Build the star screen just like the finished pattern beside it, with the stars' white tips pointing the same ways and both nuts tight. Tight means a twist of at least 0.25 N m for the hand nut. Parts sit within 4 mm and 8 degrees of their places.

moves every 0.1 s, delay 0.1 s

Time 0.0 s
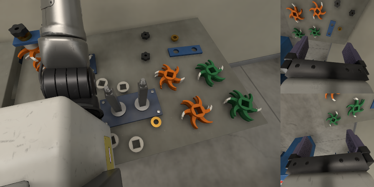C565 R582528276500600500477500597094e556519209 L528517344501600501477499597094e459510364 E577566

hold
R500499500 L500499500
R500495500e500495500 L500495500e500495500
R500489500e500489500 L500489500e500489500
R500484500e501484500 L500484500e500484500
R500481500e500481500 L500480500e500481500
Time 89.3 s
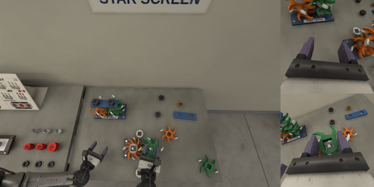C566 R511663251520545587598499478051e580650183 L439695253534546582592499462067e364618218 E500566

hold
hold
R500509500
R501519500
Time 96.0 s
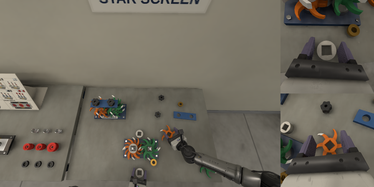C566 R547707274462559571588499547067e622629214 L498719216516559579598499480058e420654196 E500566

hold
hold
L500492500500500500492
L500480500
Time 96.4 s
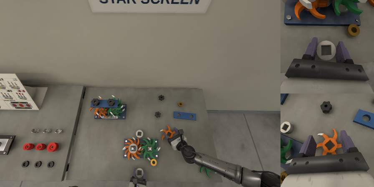C566 R547707274462559571588499547067e622629214 L498719216516559579598499480051e420654196 E500566

L501468504e487498505
L503458509e487498507
L505452515e489497506
L506452517e493498506
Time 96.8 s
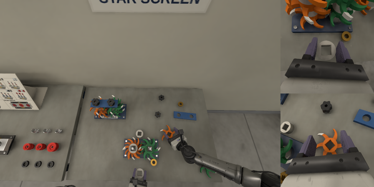C566 R547707274462559571588499547067e622629214 L498705218517560578598499480051e415653198 E500566

L507452517501499500500e498500507
L507451517
L508451517
L507452518500499500500
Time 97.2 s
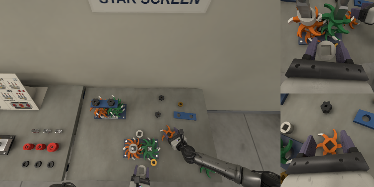C566 R547707274462559572588499547067e622629214 L501684225516560579598499481051e413652200 E500566

L509456523
L513462530501499500500e519505517
L516475536e521505523
L517491539e519503524
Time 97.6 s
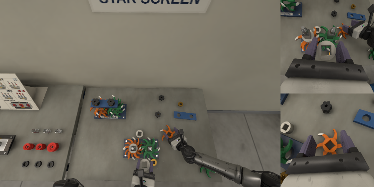C566 R547707274462559571588499547067e622629214 L505665235515560579598499482051e418654205 E500566

L514501534e514501521
L510504525
L505503515
L502501505500499500500
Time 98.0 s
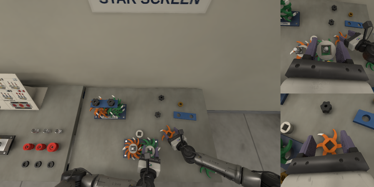C566 R547707274462559572588499547067e622629214 L511663250515559579598499483051e425655214 E500566

hold
L500500499
hold
R499502500500499500500 L500507500
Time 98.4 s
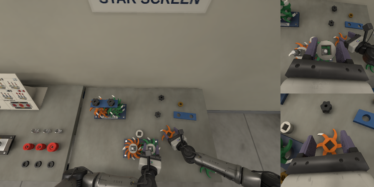C566 R547707274462559571588499547067e622629214 L512664251514559579599499483051e426655215 E500566

R500506499500498500500 L500517500
R500511499500496500500 L500523500500501500500
R500516499500496500500 L500524500
R500517499500497500500 L500525500
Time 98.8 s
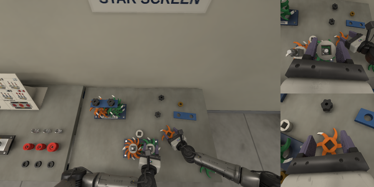C566 R547710274460559570586499550067e621630214 L512670251514559579599499483051e424655214 E500566

R500516499500498500500 L499526500
R500513500 L498523500
R499510500 L499517500
R500506500 L499511500
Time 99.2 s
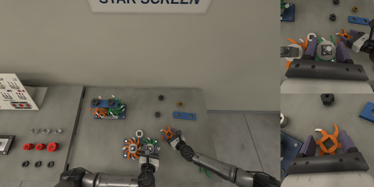C566 R547717273457559569585499553067e618633212 L512681251515559579598498483051e423655213 E500566

L499505500
hold
hold
L500500500500500500500
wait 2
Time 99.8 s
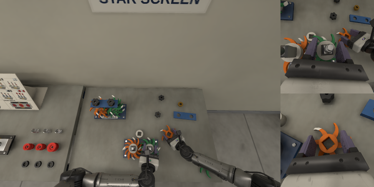C566 R547719273457559569585499553067e617634212 L512683251515559580598499483051e424655213 E500566

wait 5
R500500500500500500477 L500500500500500500516
hold
hold
hold
hold
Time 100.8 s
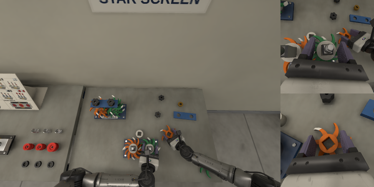C566 R547718273457559569585499553061e617634212 L512683251515559580598499483066e424655213 E500566

hold
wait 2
R500500500500500500492
R503495495 L499497495499500500500
R507486489 L497492487
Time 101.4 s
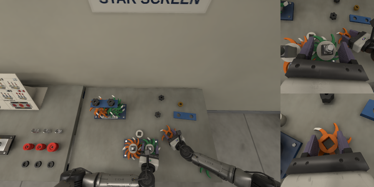C566 R547718273458559569585499553051e617634212 L512683251515559580598499483067e424655213 E500566

R505472487500503500500 L495486477
R499459490500507500500 L493481471
R491452494500511500500 L482486475501501500500
R486451496500513500500 L469497484502502500500
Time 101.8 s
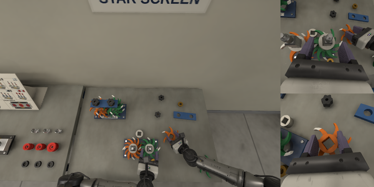C566 R549707269461559571587499549051e624627210 L510677242515559579598498483067e421655208 E500566

R483451497501515500500 L460506493502503500500
R483450497501515500500 L458510498502503499500
R484451496500515501500 L459512500503503499500e456482507
R483451496500516500500 L460512502503503499500
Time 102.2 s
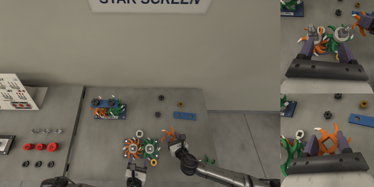C566 R542685267477559577596499529051e625626208 L494678238519557580598498479067e404650206 E500566

R479454496501517500500 L459512504502504499500
R473459494501518500500 L458512505502504500500
R467468492501518500500e445541494 L459512507503503500500
R463476490501518500500 L460512510503503499500
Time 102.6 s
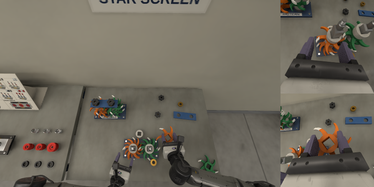C566 R533665264497559581600499504051e614637205 L476684239524554581596498473067e386640209 E500566

R458484489501518500500 L461512512502504499500
R453494487500518500500e417529475 L461512513502504500500
R451502486500517500500e413519459 L461512515503503500500
R452508485500516500500e415506451 L462512516502503499500
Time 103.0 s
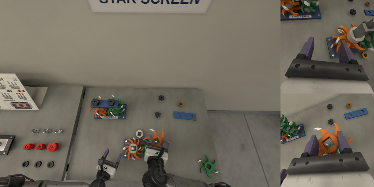C566 R515658260519559579597499477051e582652199 L459689244529550581595498468067e373629211 E500566

R454511485500515500500e426498462 L466510515502503499500
R457511486500513500500e435491470 L470509515502503499500
R466509489500510500500e449490478 L477507512
R476506492500507500500 L484505508501501500500
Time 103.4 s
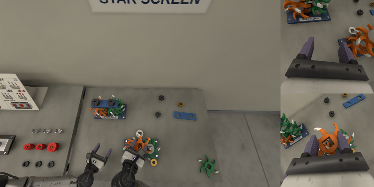C566 R495662253537559572589499455051e549653181 L443694251533547582593498463067e366620214 E500566

R487503496501504500500 L492503505
hold
hold
hold
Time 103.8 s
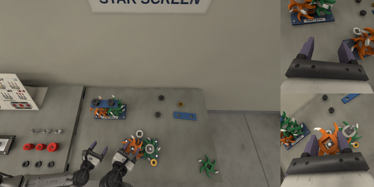C566 R488663251542558570586499449051e539651179 L438695253534546582593498462067e364618214 E500566

hold
R500511500
R500522499
R501525500
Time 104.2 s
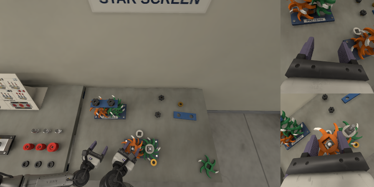C566 R488665251542558570586499449051e540651179 L438695253534546582593498462067e364618214 E500566

R500524500
R500524500
R500524500
R500520500
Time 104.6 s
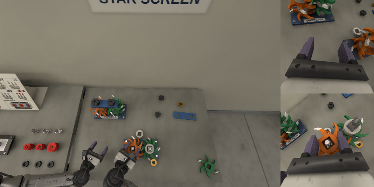C566 R488676251542558570586499449051e541651180 L439695253534546582593498462067e364618214 E500566

R500514500
R500507500499500501500
R500502500
hold
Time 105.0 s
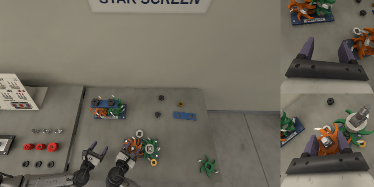C566 R488683251542559569586499449051e542651180 L439695253534546582593498462067e364618214 E500566

hold
R500500500500500500500
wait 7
R500500500500500500516
hold
hold
hold
hold
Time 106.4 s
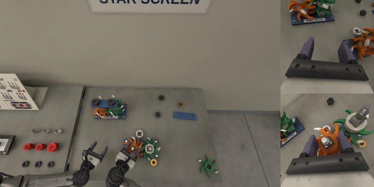C566 R488683251542558569586499449060e542651180 L439695253534546582593498462067e364618214 E500566

hold
R499498498
R494493490
R490486481500499500500
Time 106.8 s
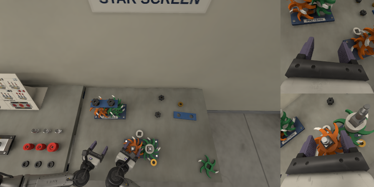C566 R488682250542558569586499449067e542651180 L439695253534546582593498462067e364618214 E500566

R493481472500497500500
R503482470501494500500
R524493477502490500500
R542505486502486499500
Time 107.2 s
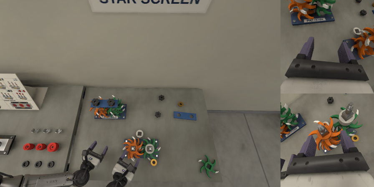C566 R487675238537558573589500455067e544649173 L438695253534546582593498462067e364618214 E500566

R550510491503485499500
R550509491503485500500
R548509490503485500500e574487506
R548510490503485500500
